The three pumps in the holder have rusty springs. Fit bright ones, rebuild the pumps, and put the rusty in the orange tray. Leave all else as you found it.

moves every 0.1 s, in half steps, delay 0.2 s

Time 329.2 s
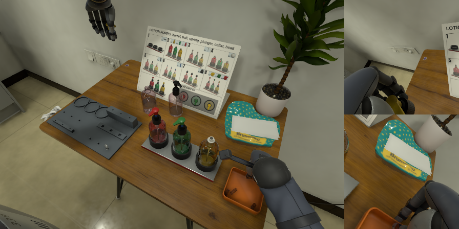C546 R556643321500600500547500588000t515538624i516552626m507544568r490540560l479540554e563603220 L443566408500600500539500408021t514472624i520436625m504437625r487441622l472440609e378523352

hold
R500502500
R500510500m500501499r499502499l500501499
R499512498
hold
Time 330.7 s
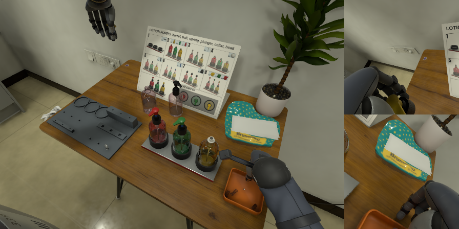C546 R556643321500600500547500588009t515529624i515563625m507544568r490541560l478541554e563603220 L443566408500600500539500408021t514472624i523436625m504437625r487441622l472440609e378523352

R500496500t500501500m500500502r500500502l501499503
R500490500r500500502
R500482500m499500502r500500502l500500502
R499472498500498500500m499500502r500500502
R498468497500492500500t500492500i500507500m500500502r500500502
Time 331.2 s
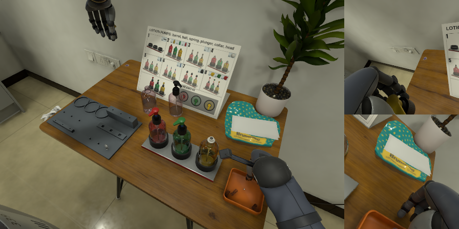C546 R556641321500600500547500588009t515530624i515564626m507543572r490540563l479539558e563602220 L443566408500600500539500408021t514472624i523436625m504437625r487441622l472440609e378523352

R497472492500484500500
R496484490500476500500r500500501
R495492489500468500500
R494498487500464500500i500501500
R493500485500464500500 Lt505472490i497521492
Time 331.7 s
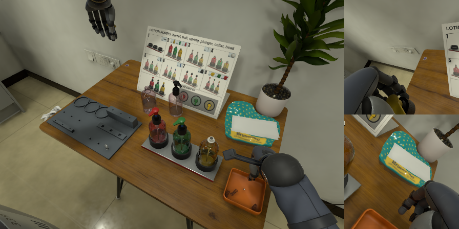C546 R555635319500600500534500594019t515523624i515570626m507543574r490540566l479539559e565599219 L443566408500600500539500408021t514472624i523436625m504437625r487441622l472440609e378523352

R493502485500464500500
R493502485500464500500
R492500486501462502500
R493500485501462502500
R493502485500464500500
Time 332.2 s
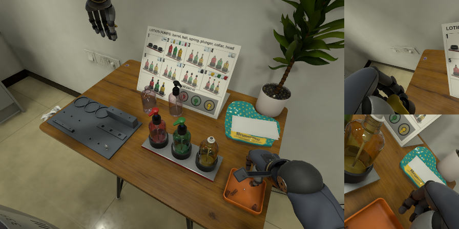C546 R553636315501600500501500600020t515522624i515571626m507543574r490540566l479539559e568594213 L443566408500600500539500408021t517473624i520435625m504438624r487441622l472440609e378523352

R493502485500464500500
R493502488500464500500 Lt501472490i500520493m500507498
R493500488500466500500
R495500489498472501500
R497500492498480501500
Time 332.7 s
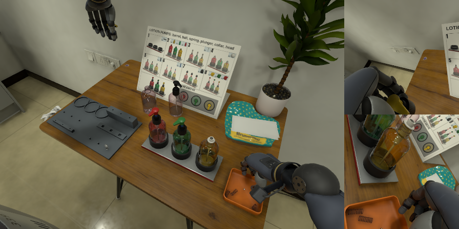C546 R551636312500600501467500595020t515522624i515571626m507543574r490540566l479539559e569591211 L443566408500600500539500408021t517472624i520435625m504438625r487441622l472440609e378523352

R498500497500490500500
R499500498500496500500
hold
hold
Lt501472490i500521492
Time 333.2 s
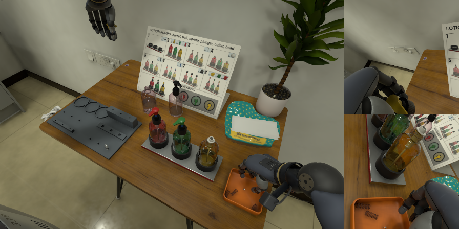C546 R551636310500600500456500590020t515522624i515571626m507543574r490540566l479539559e569590211 L443566408500600500539500408021t516472624i520435625m504438625r487441622l472440609e378523352

Rt500496501i499505501
Rt500486502i499516502
Rt500475501i499527500
Rt501472498i501527497
Rt501480496i501518496
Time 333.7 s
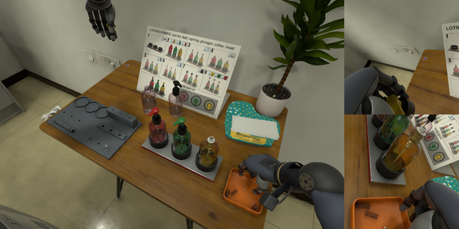C546 R551636311500600500456500590035t515513626i514583628m507543574r490540566l479539559e569590211 L443566408500600500539500408021t514472624i522436625m504437625r487441622l472440609e378523352

hold
hold
hold
hold
hold
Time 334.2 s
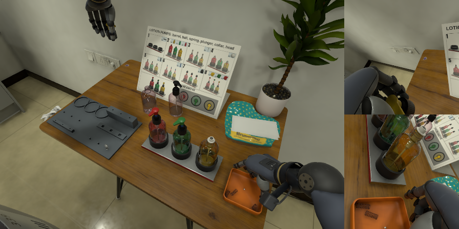C546 R551636311500600500456500590071t515488623i515606624m507543574r490540566l479539559e569590211 L443566408500600500539500408021t514472624i522436625m504437626r487441622l472440609e378523352

hold
hold
hold
hold
hold
hold
Lt504472490m501509496
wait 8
R500502500t500512502i500495502
R499506498500498500500t500517500i500488502
R501510497500496500500t500517494
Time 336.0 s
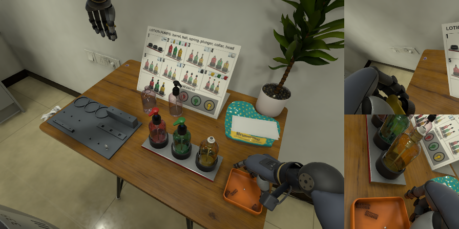C546 R551636311500600500456500590071t515489623i515606624m507543574r490540566l479539559e569590211 L443566408500600500539500408021t515472624i522436625m504437625r487441622l472440609e378523352

R501512497500494500500t500514488i500488497
R500514500500492500500t500511485i500490491
R500516500500492500500t501512489i501487484
R500518500500494500500t501513494i501489486 Lt505472490
R500520500500494500500t501510497i501490491
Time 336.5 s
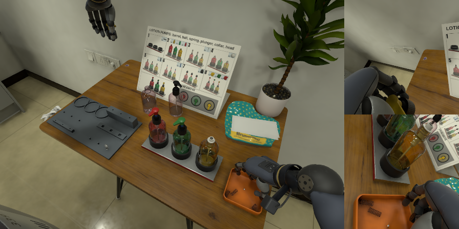C546 R551639310500600500451500587035t516514611i515585620m507543574r490540566l479539559e569591211 L443566408500600500539500408021t515472624i522436625m504437625r487441622l472440609e378523352

R500524500t501512499i501490497
R502530499t501507499i501489499
R500532500t500504500i501490500
R499528498t500502500i500495500e498504501
R500520500t499497501i500499500
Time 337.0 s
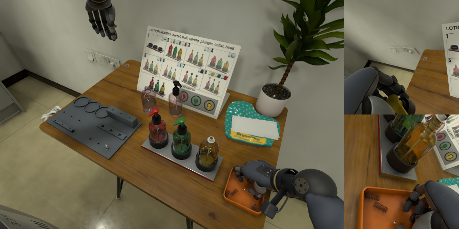C546 R551646310500600500448500586010t517530606i517567608m507543574r490540566l479539559e568594212 L443566408500600500539500408021t516472624i522436625m504438625r487441622l472440609e378523352

R501512502t500497499i501497499m500500499r500500499l500501499
Rt500501500i500498500m500500501r500500501l500500501
R499502498t500501499i500498499m499500500r500501500l501500500
Rt500503499i500497499m500500497r500500497l501500498
Rt501503499i501496499r500500497 Lt502472490m501507497
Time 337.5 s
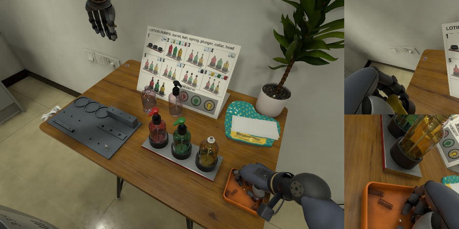C546 R551649310500600500448500586008t517530606i518562607m507543574r490540566l478539559e567595212 L443566408500600500539500408021t516472624i522436625m504438625r487441622l472440609e378523352

Rt501502499m500500497r500500497l501500497
Rt500502500i500497500m500500497r500500497l500500498
Rt500502500i500498500m500500497l500500498
Rt500502500i500498500m500500497r500500497l500500498
Rt500503500i500498500m500500497l500501498
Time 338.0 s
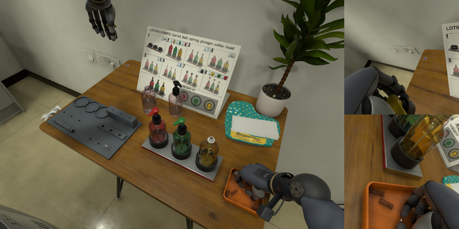C546 R551650310500600500448500586002t518534605i519558606m506543569r490540561l479539556e567595212 L443566408500600500539500408021t515472624i522436625m505437625r487441622l472440609e378523352

Ri500498500r500501498
Rt500502499i500498500m500501498l500501499
Rt500502499i500498500r500501499l500501499
Ri500498500r500501499l500501499
Rt500502500
